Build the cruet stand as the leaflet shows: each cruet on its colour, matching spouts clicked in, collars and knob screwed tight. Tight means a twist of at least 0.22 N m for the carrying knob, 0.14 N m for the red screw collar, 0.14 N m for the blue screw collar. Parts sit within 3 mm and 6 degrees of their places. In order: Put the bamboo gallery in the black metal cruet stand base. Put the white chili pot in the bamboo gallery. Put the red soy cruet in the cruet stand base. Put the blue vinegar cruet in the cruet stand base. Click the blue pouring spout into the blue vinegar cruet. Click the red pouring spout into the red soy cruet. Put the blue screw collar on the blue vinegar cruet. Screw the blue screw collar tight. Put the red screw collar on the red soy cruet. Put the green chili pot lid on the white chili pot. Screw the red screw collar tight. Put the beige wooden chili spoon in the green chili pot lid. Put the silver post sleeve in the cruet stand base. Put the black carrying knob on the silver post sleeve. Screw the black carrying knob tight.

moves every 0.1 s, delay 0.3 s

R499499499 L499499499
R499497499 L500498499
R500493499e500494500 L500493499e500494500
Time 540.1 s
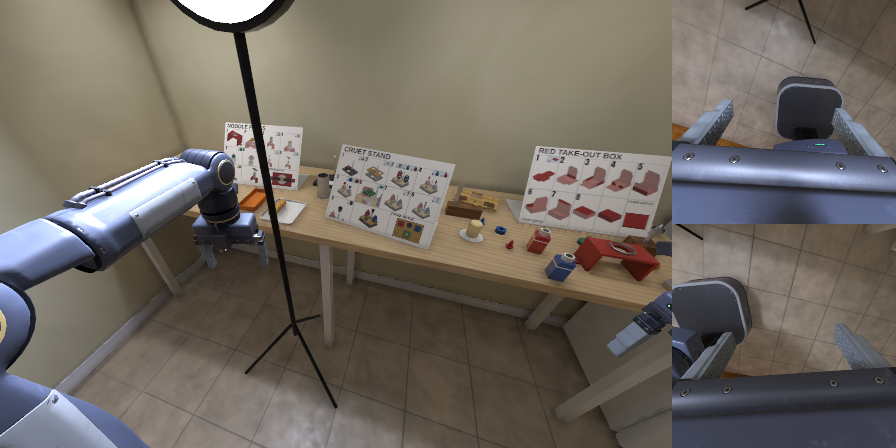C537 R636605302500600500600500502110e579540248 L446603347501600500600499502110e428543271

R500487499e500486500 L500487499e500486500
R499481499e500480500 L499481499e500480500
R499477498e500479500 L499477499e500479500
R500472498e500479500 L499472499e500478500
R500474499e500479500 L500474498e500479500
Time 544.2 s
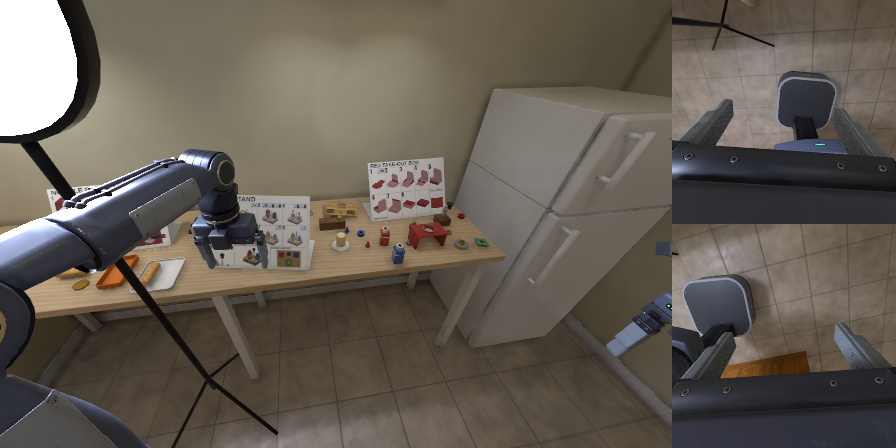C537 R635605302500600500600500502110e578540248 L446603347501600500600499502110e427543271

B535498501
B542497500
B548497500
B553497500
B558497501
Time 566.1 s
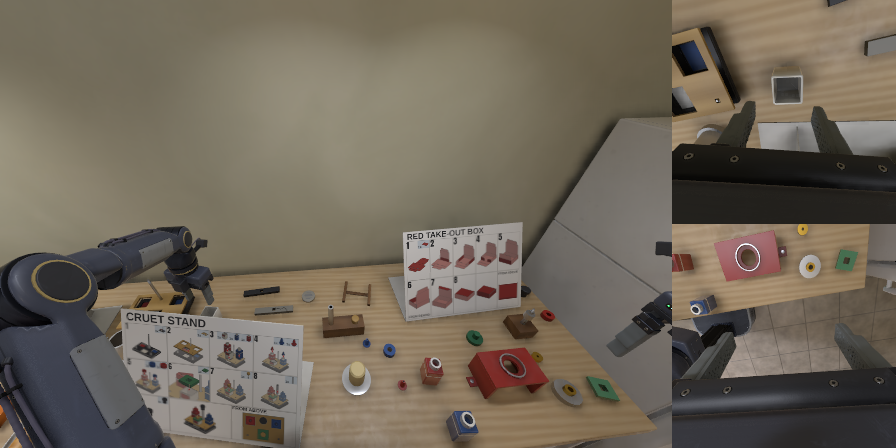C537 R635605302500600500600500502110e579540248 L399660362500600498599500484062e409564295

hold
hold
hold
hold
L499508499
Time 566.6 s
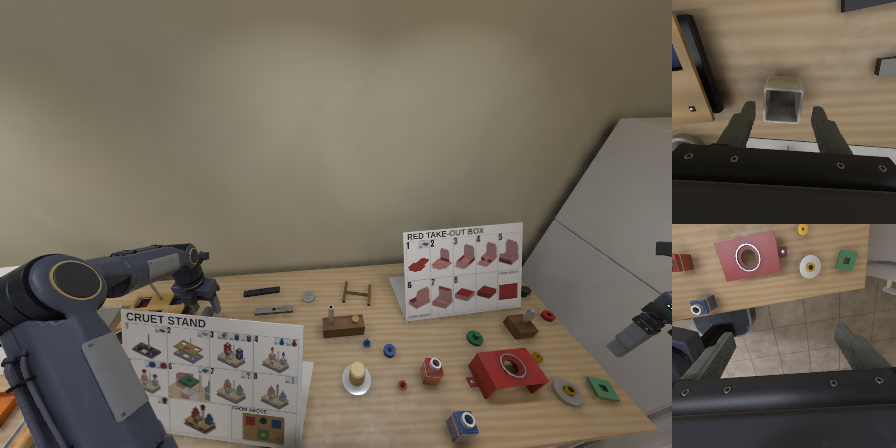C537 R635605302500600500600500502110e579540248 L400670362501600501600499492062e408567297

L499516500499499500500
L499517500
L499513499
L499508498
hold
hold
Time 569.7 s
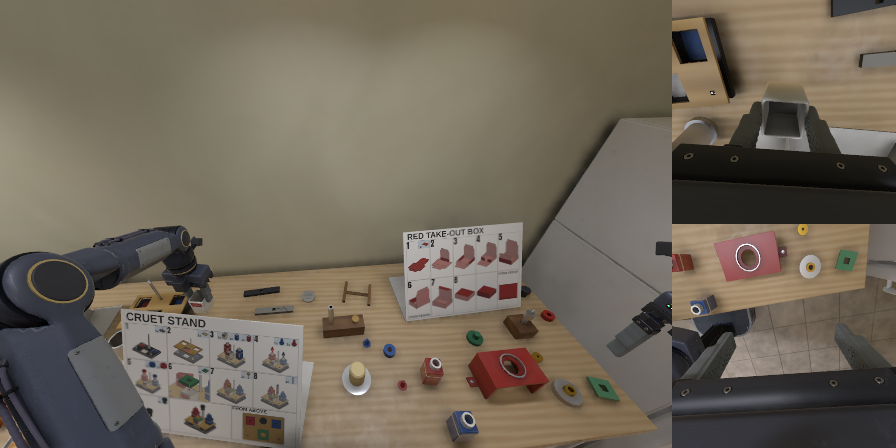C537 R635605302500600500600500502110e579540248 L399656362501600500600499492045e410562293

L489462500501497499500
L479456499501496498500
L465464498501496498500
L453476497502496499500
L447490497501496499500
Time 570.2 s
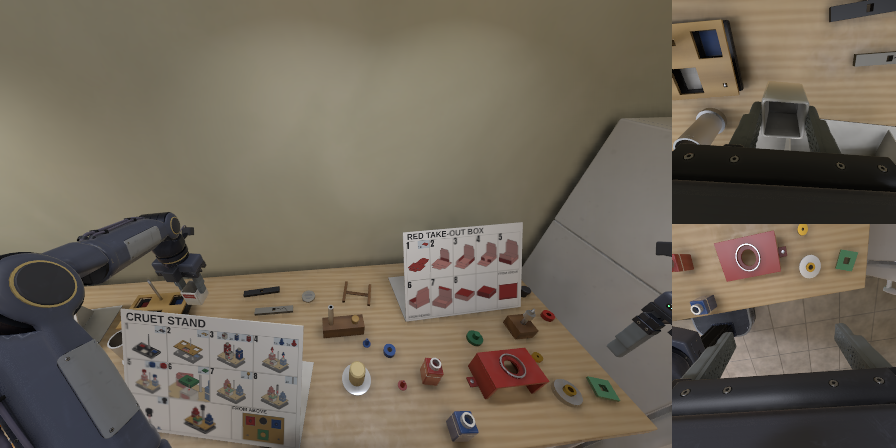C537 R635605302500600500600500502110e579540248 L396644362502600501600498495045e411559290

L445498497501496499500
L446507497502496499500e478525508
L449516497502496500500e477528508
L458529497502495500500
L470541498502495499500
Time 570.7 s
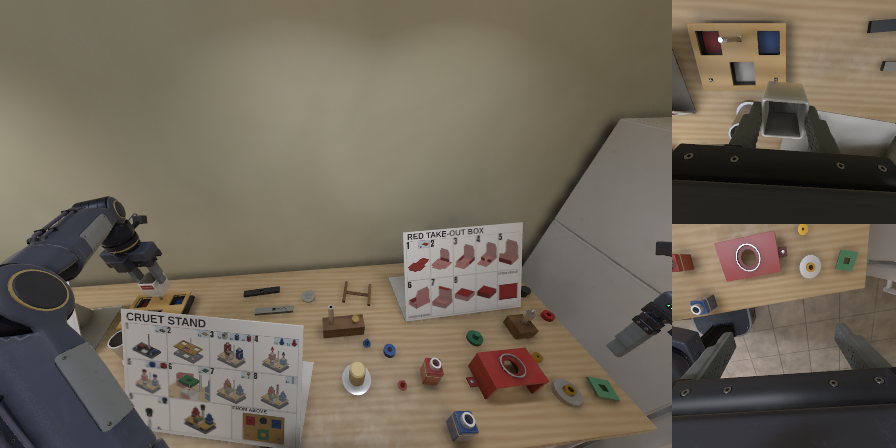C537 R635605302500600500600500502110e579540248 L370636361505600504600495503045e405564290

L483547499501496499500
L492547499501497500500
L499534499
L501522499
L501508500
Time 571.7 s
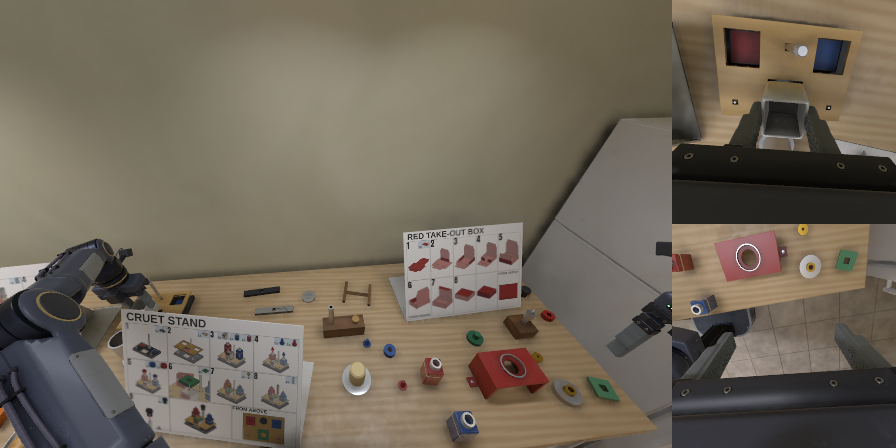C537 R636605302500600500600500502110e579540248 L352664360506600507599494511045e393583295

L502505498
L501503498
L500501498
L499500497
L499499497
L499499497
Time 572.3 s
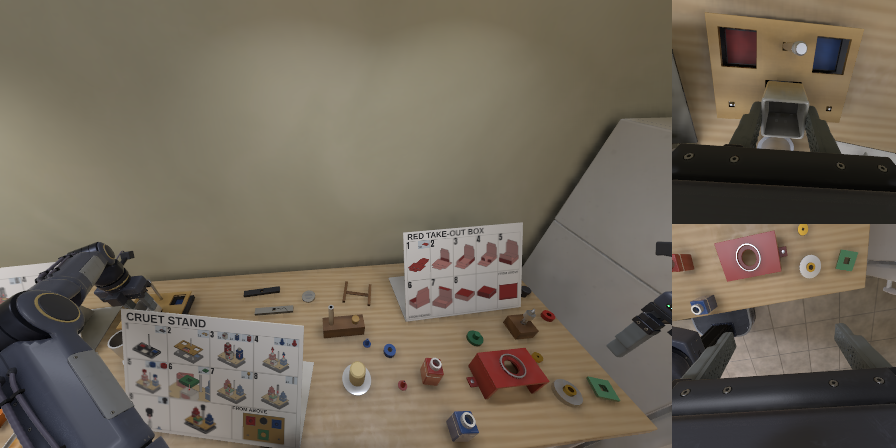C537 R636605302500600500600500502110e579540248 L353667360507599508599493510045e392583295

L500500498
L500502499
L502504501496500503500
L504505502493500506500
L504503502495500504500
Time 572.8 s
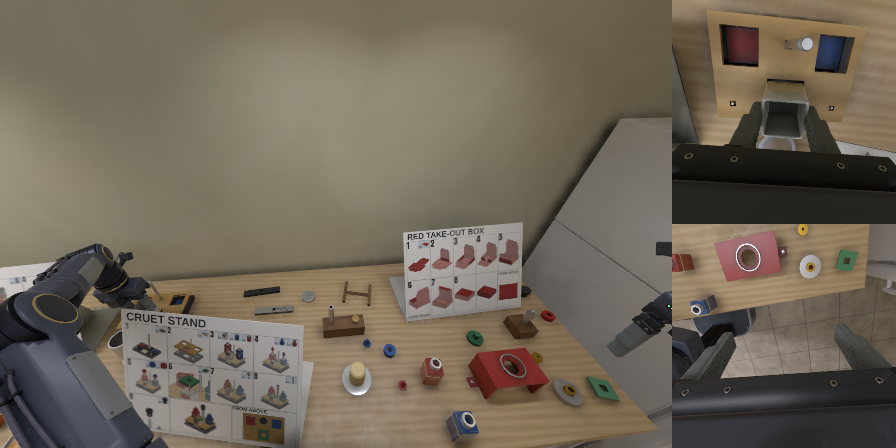C537 R636605302500600500600500502110e579540248 L352667359507599508599493510045e392583294

hold
L500499499
hold
hold
hold
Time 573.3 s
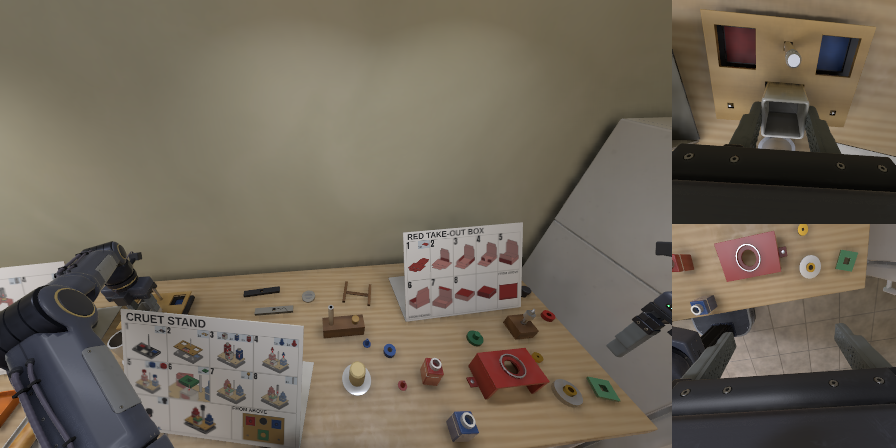C537 R635605302500600500600500502110e579540247 L353669360502600501599498511045e394585298

L501504499
L501509499
L500510499
L500508499
L500504499
hold
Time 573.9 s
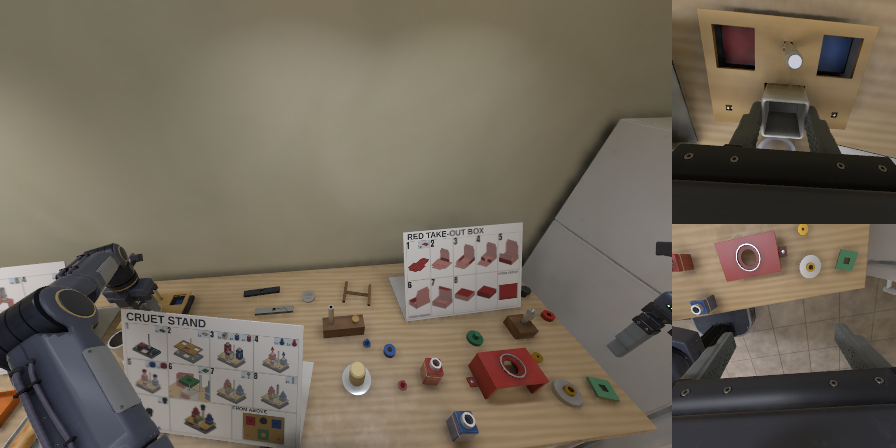C537 R636605302500600500600500502110e579540248 L353671360502600501599498511045e394585298

hold
L501500499500500500514
hold
hold
hold
hold
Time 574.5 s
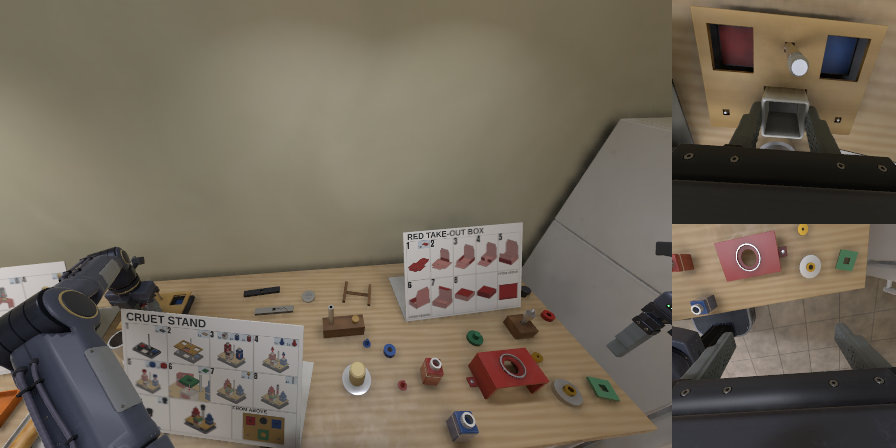C537 R636605302500600500600500502110e579540248 L353674360502600501599498511045e393587299

hold
L500492499
L500481499
L501468500501503500500
L501456499502507500500
L502448499503510500500
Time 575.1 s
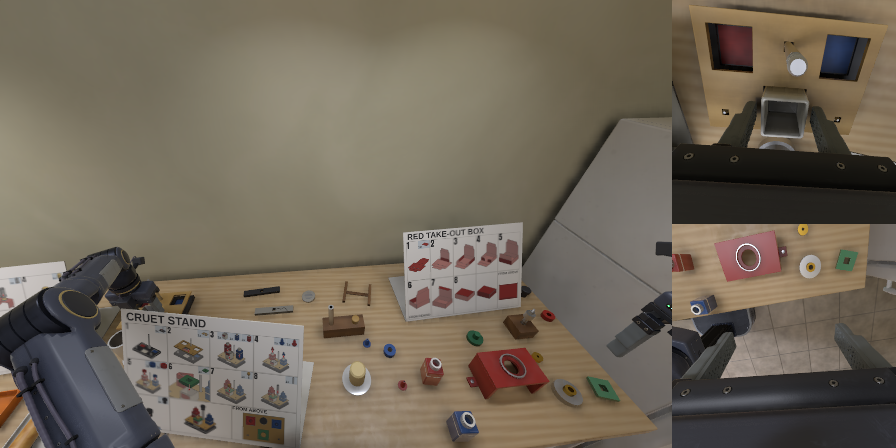C537 R636605302500600500600500502110e579540247 L353672360502600501599498511059e394585298

L507446498503511500500
L515449497503511499497
L524452496503512499500
L533461493503513499500
L542470491503513498507
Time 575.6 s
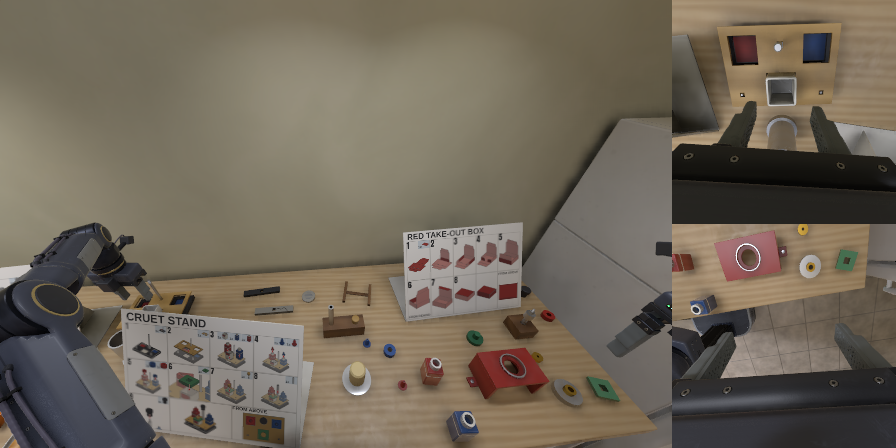C537 R636605302500600500600500502110e579540248 L355647360502600505600498495059e398572292

L548480490502512498500
L551488490502511498500
L552493490502510497500
L553496489502510497500
L555498489502510497500
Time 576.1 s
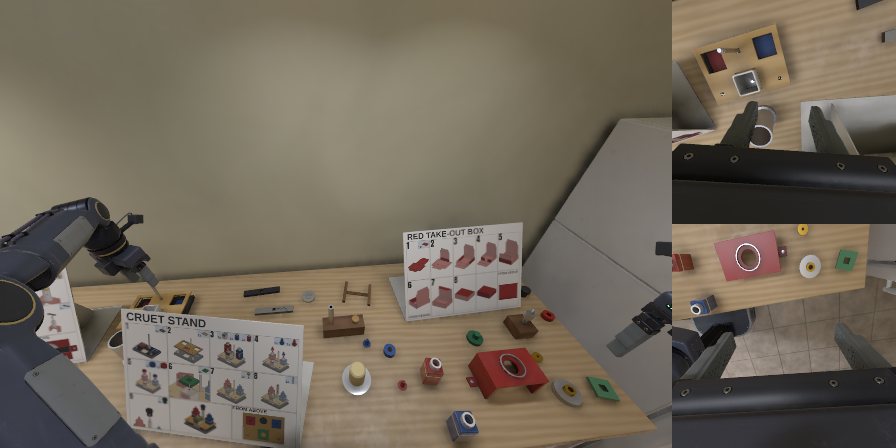C537 R635605302500600500600500502110e579540248 L374631357506599509596497474056e404559282

L554499489502510498500
L555499489502510498500
L552499489501509497500
L553499490501510497500
L553498489502510497500
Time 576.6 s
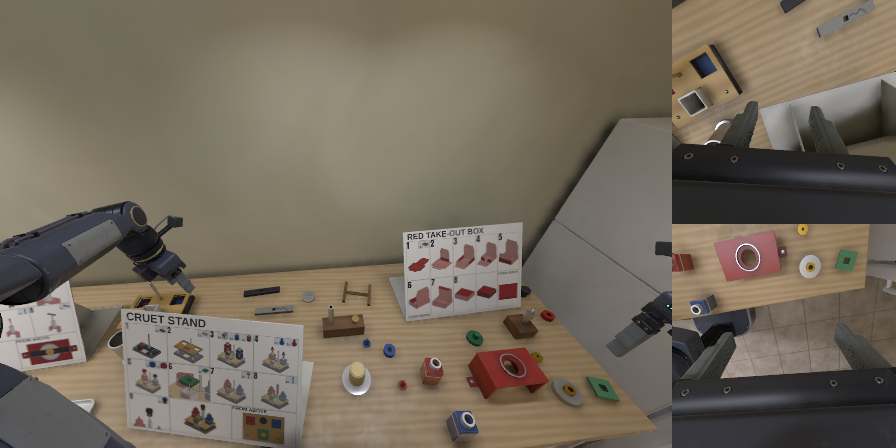C537 R635605302500600500600500502110e579540248 L404629352512599512589495456056e412550271

L554498489502510497500
L554499488502511497500
L554500488502511497500
L553500489502510498500
L555500489502510498500e501501505
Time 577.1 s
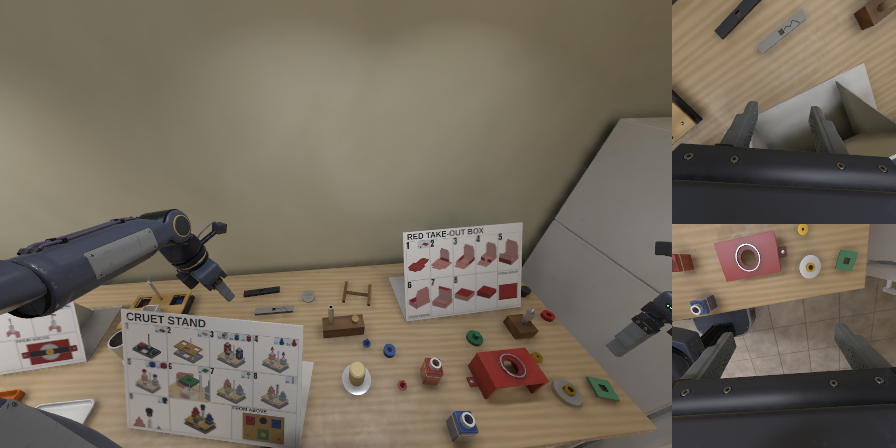C537 R635605302500600500600500502110e579540248 L433629347518598512580493440056e417546266

L554500489502510497500
L553499488502510497500
L552498489502510497500
L552498488502511497500
L554499488502511497500
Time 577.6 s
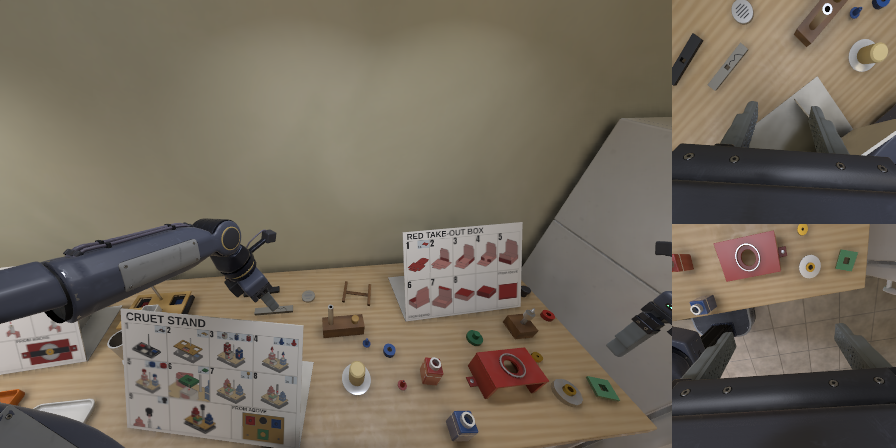C537 R635605302500600500600500502110e579540248 L463629342524596512566492425056e419545268

L553499488502510497500
L554499489502510497500
L555498488502510497500
L554498488503510498500
L554498488503510497500
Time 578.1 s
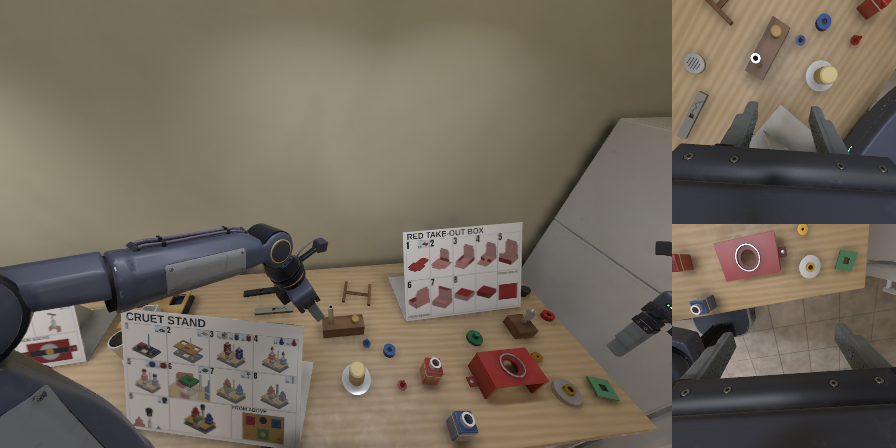C537 R635605302500600500600500502110e579540248 L495629336531594509548493412056e425547280

L552499489502510497500
L553499489502510497500
L552499489502510498500
L552499488502510497500
L551500488502509497500
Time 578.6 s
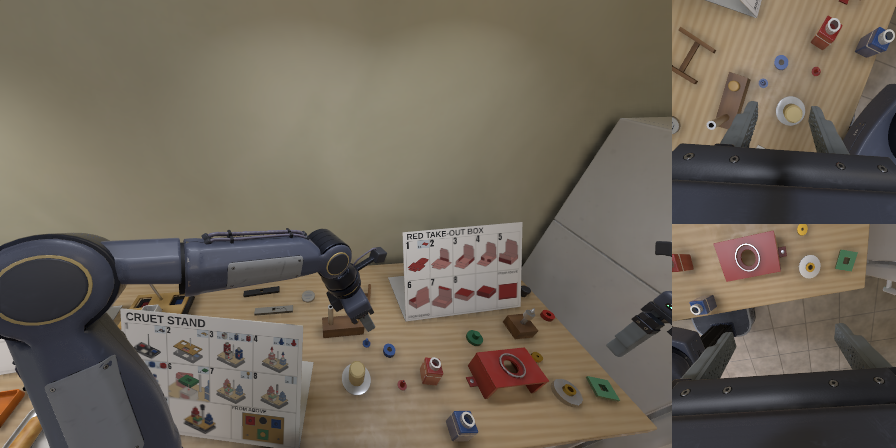C537 R635605302500600500600500502110e579540248 L525628330537593507530495405056e439550293

L551505488502510497500
L550514488502512497500
L544524489502512496500e534522521
L535535490502513496500e528526523
L522542493501512496500
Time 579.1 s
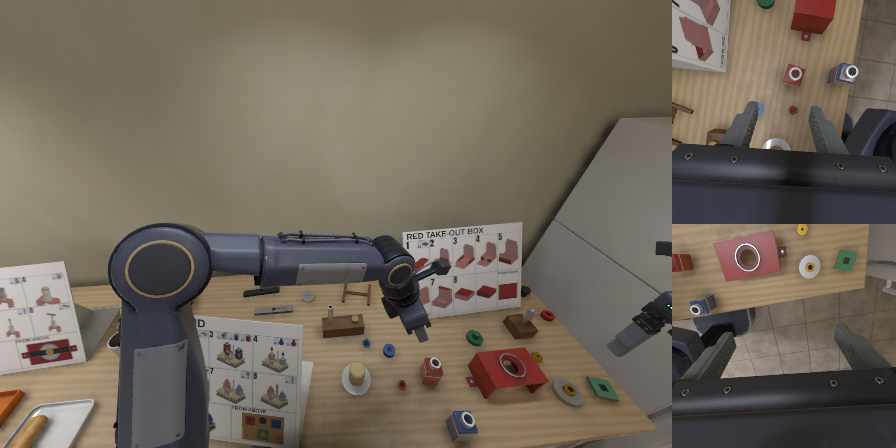C537 R635605302500600500600500502110e578540248 L551629325541591503513497401056e455554301

L513549496501512496500
L504545498501508497500
L499536498
L498522499500501499500
L498509499
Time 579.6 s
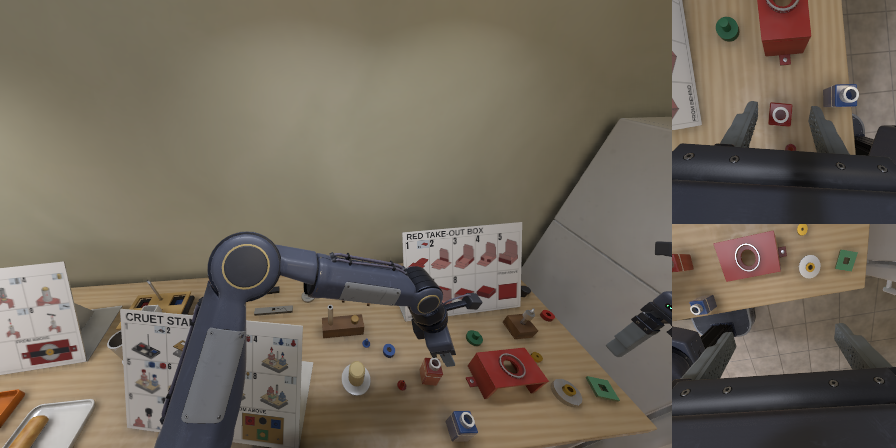C537 R635606302500600500600500502110e578540247 L569652321546588494488499401056e470571315

L498502500500500500500
hold
L499499499
hold
hold
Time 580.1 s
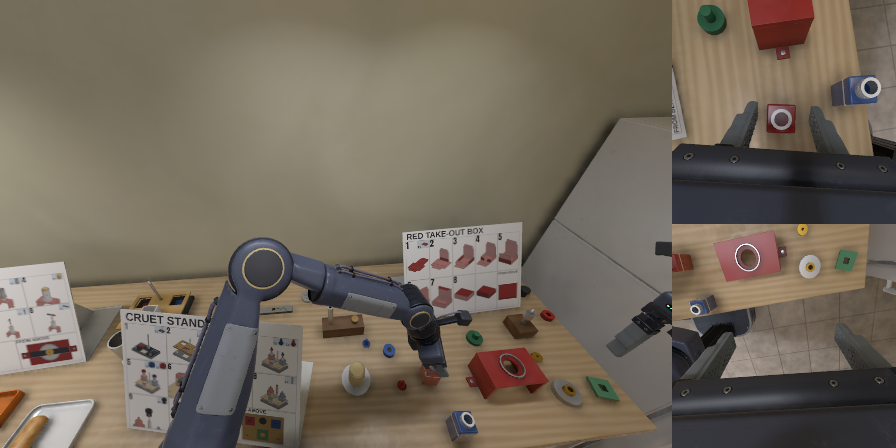C537 R635606302500600500600500502110e578540247 L568661321547588493487499401056e471573316

hold
L498499499
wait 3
L499508499500499500500
L499517500500498500500
L498525500500497500500
L497527500500496500500
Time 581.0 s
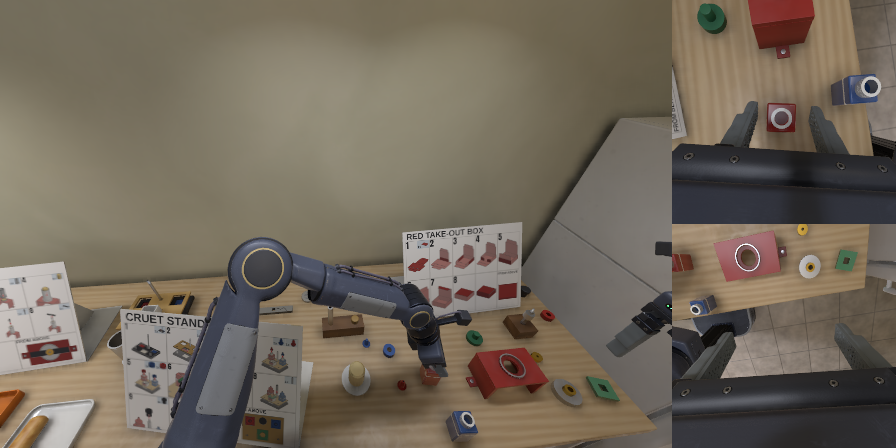C537 R635606302500600500600500502110e578540248 L568661321547588493487499401056e471574316

L498522499
L498514500
L498506500
hold
hold
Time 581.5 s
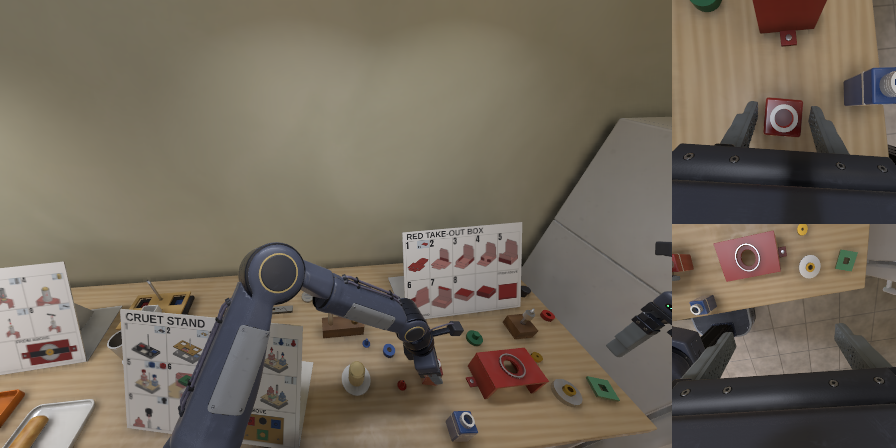C537 R635606302500600500600500502110e578540247 L568673322547588495491499400056e475577317

L500499499501500500460
L500499499501500500460
L499499499500500500460
hold
L499499499500500500460
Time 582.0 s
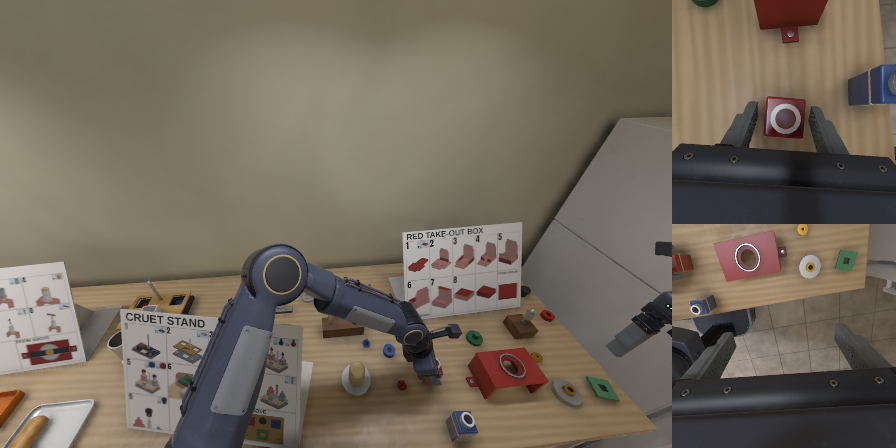C537 R635606302500600500600500502110e578540247 L568674322547588496492500400056e476577318

L499499499500500500490
L499499499500500500490
L499499499500500500490
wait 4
L499489499
L499477498
L499464499
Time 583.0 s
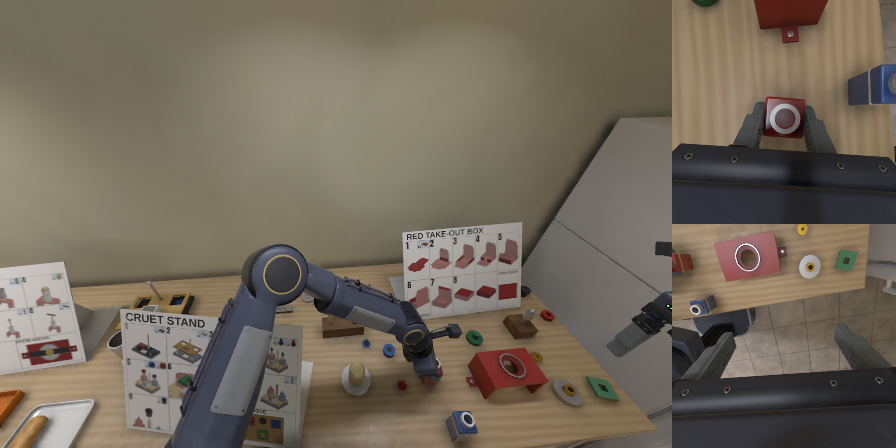C537 R635606302500600500600500502110e578540247 L567674322547588495492499400040e476577318

L499456499
L499460499
L499471499
L499485499
hold
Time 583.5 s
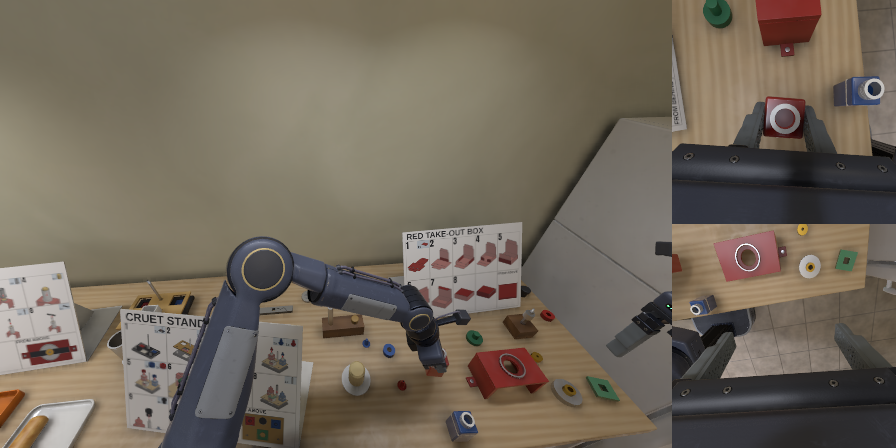C537 R635606302500600500600500502110e578540247 L567658322547588496492499400040e472571315

hold
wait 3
L499500499
hold
hold
hold
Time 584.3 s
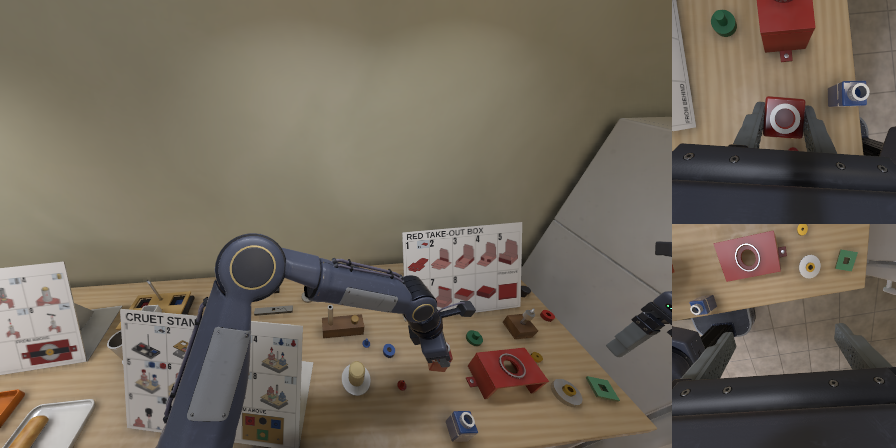C537 R635606302500600500600500502110e578540247 L567653322547588495492499400040e470568313

L499487500500498500500
L498474500500496499500
L497460501501494499500
L494452501501492500500e487480484
L487448503500490500500
L478452505500489500500
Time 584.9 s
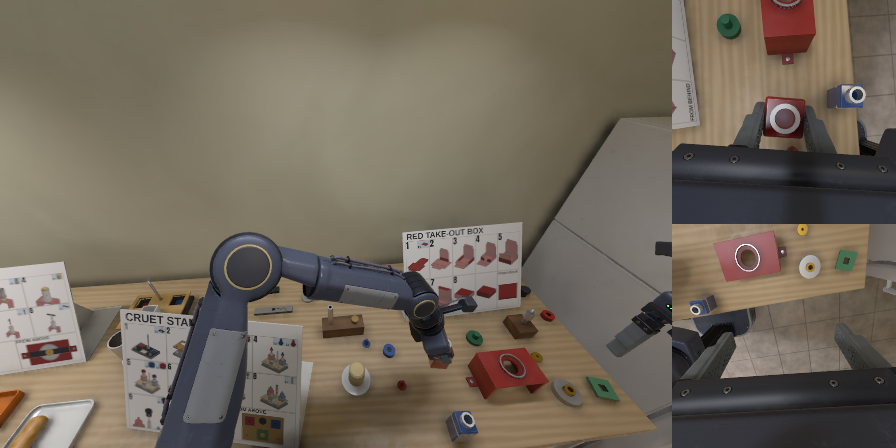C537 R635606302500600500600500502110e578540247 L567646322547588497496499400040e467563309

L468459508501488500500
L460468509501488500500
L453477511500489500500
L449486512500490500500
L446492512501491500500
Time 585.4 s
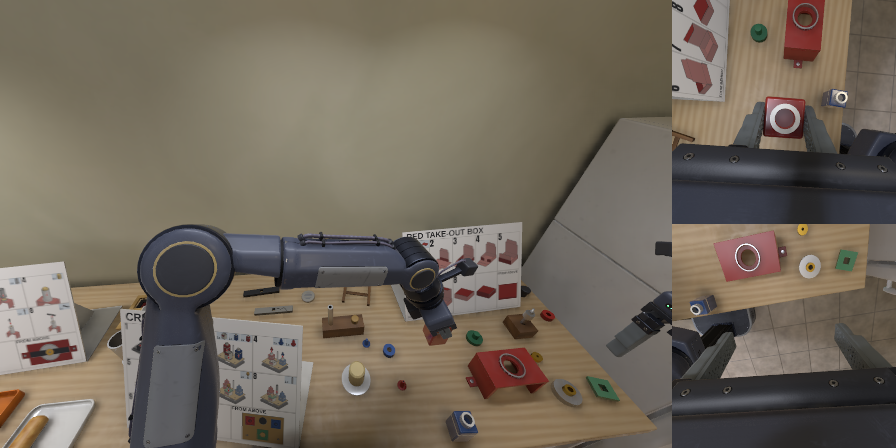C537 R635606302500600500600500502110e578540248 L558623325547588507514501401040e457554300

L447497511501491500500
L446499511500491500500
L446499511500491500500
L445499512500491500500
L447499511501492501500
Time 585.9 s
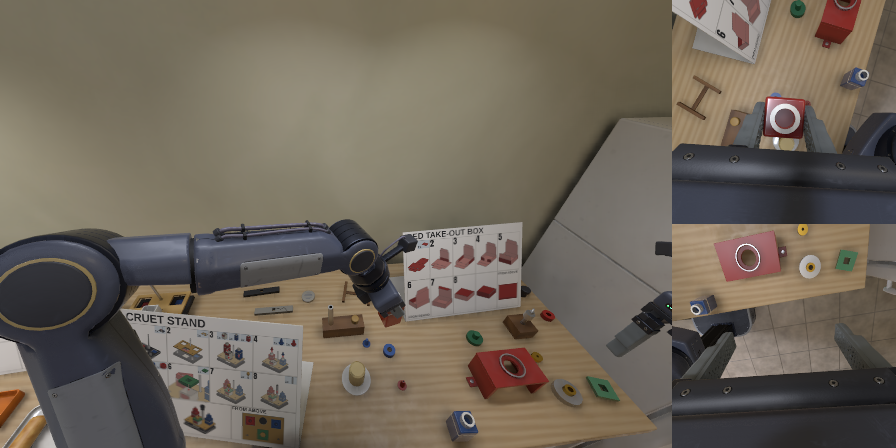C537 R635606302500600500600500502110e579540248 L529616332545588518534502406040e434546284

L446499511501491501500
L445500512500491500500
L446500512500491500500
L445500513500491501500
L446499511501491501500
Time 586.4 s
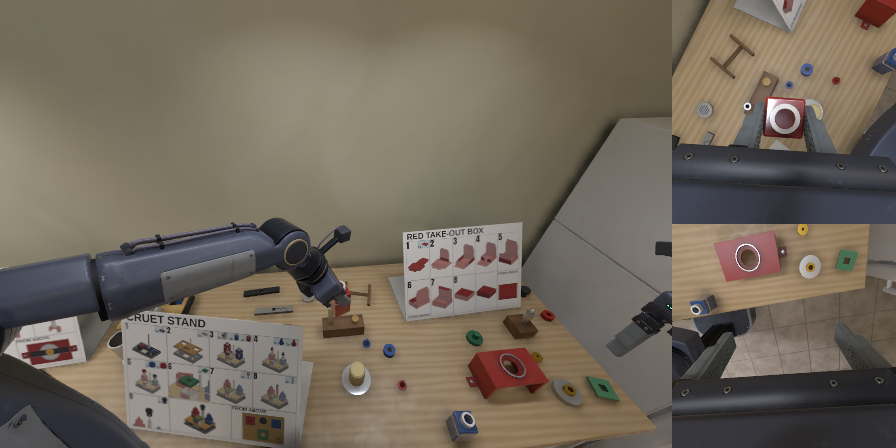C537 R635606302500600500600500502110e579540248 L502616338541588525548502412040e424544270

L447499511501491500500
L447499511501490500500
L446499511501490500500
L445499512501491500500
L446499512500491500500
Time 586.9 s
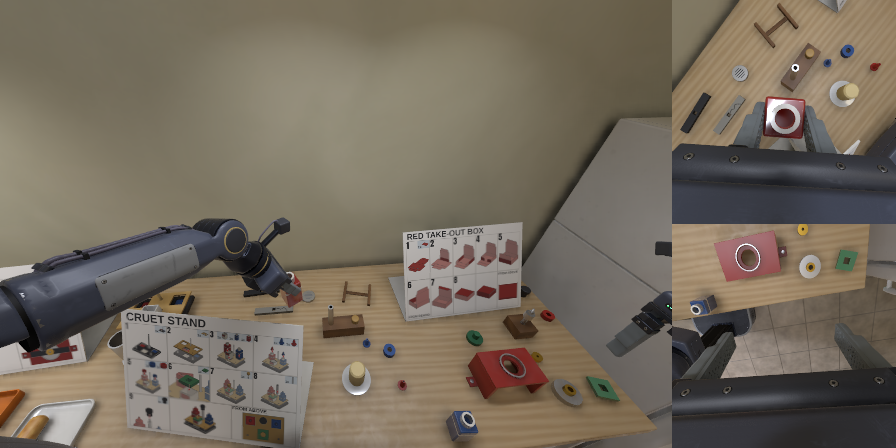C537 R635606302500600500600500502110e579540248 L473616345537587532562503422040e421542257

L446499512500490501500
L445499512501490501500
L447499511501491500500
L446499510500491500500
L445499511500491500500
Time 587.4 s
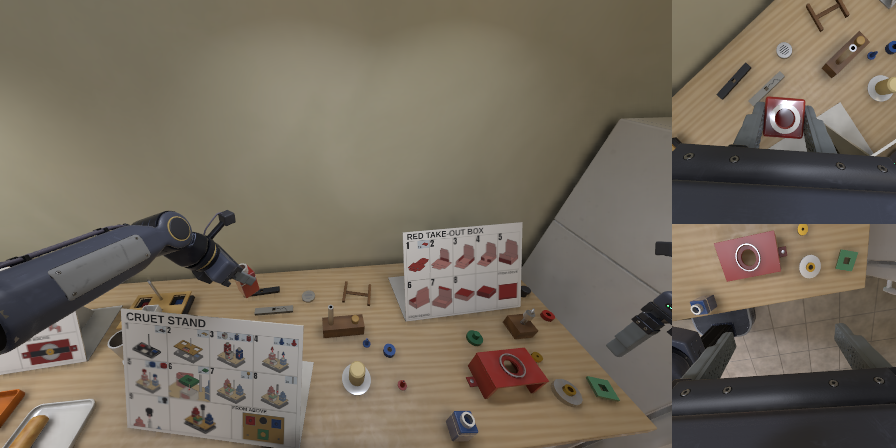C537 R635605302500600500600500502110e579540248 L441616352529587539576503435040e421542254

L446499512501490500500
L446499512501490501500
L446498512501491501500
L446499511501491500500e484511515
L447499511501491500500
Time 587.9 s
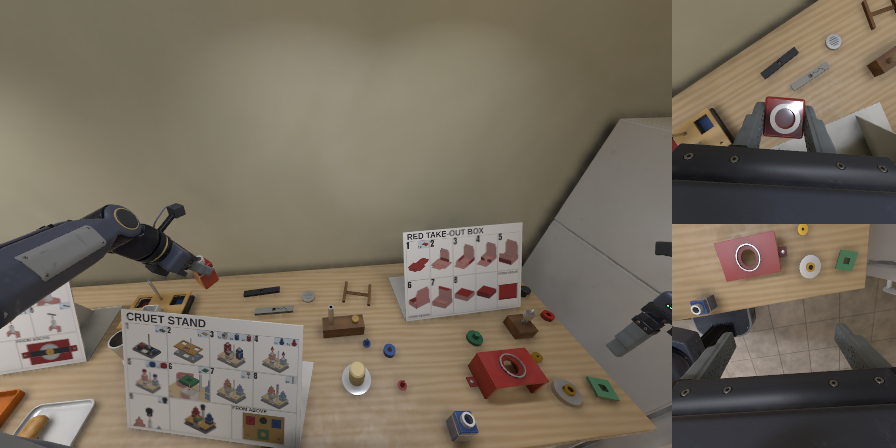C537 R635605302500600500600500502110e579540248 L414616358523587544585503448040e418544258

L446499511501491500500
L447498512501491501500
L447500511501491501500
L447501511501491500500
L448504511501490500500
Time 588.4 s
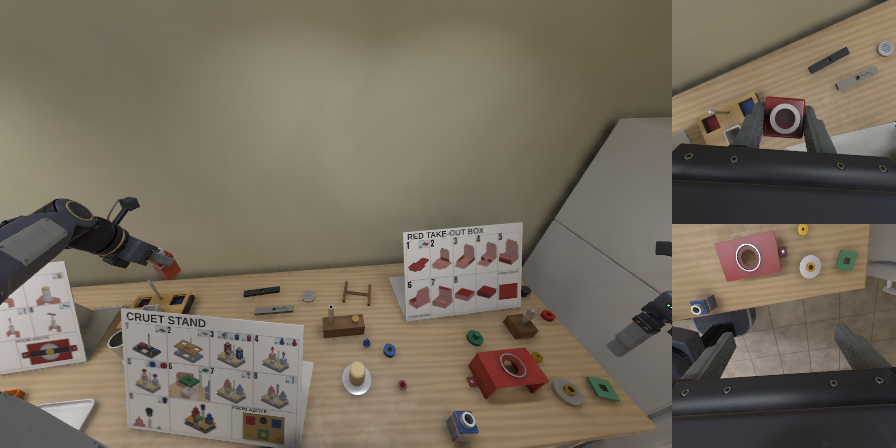C537 R635605302500600500600500502110e579540248 L385616364515586548593504463040e410550267

L449508511501490501500
L451517510501489501500
L456526509501488500500
L465536507501488500500
L474543505501488501500
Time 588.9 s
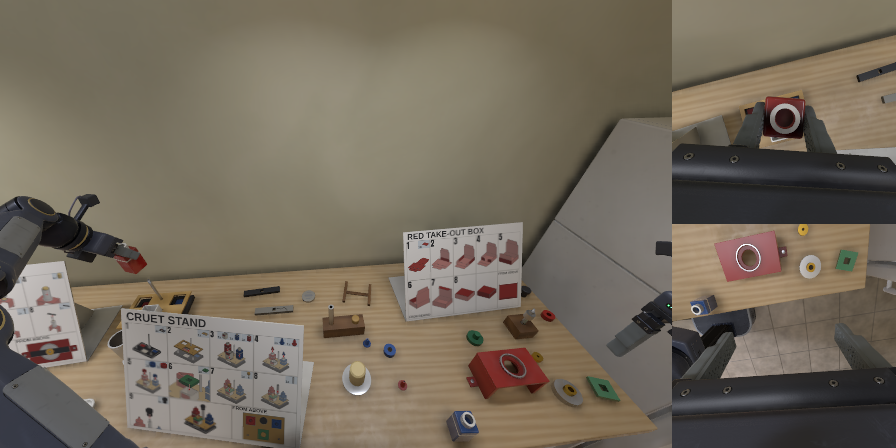C537 R636605302500600500600500502110e579540248 L353619371505586551598505482040e398565281

L484549502501489501500
L493550501501490501500
L498550500500491501500
L500545499500494501500
L501532499500497500500
